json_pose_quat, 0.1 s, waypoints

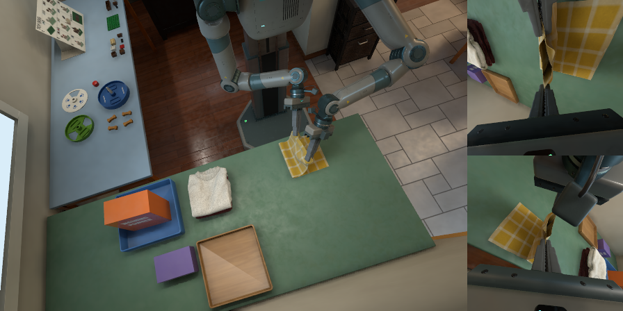R 437 -16 127, 72 -25 -65, 24 -79 57, 2. L 574 -6 130, 46 -40 -79, -14 85 -51, 2. Base. Camera 949 -268 1244, -40 -5 -91, 24 96 -16
{"right": {"position": [0.437, -0.016, 0.127], "rotation": [0.231, 0.878, 0.230, 0.350], "gripper": 0.002}, "left": {"position": [0.574, -0.006, 0.130], "rotation": [0.211, -0.132, 0.937, -0.244], "gripper": 0.002}, "base": [0.000, 0.000, 0.000]}

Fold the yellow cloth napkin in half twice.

{"right": {"position": [0.437, -0.018, 0.128], "rotation": [0.228, 0.880, 0.222, 0.353], "gripper": 0.000}, "left": {"position": [0.575, -0.009, 0.133], "rotation": [0.212, -0.127, 0.939, -0.241], "gripper": 0.003}, "base": [0.000, -0.001, -0.001]}
